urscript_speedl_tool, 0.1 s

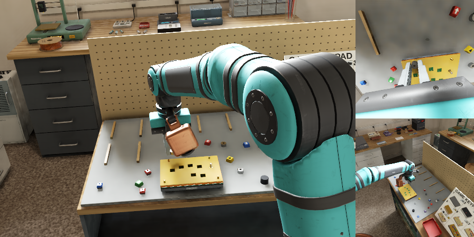R -53 604 900, 1 100 0, 99 -1 13, 17. Base. Camera 1412, -3 49 87, 100 6 0

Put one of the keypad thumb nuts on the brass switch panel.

speedl(in_tool([-0.008, -0.001, -0.002, -0.01, 0.00, -0.12]), a=5)
rq_move(220)
set_base([0.000, 0.000, 0.00])
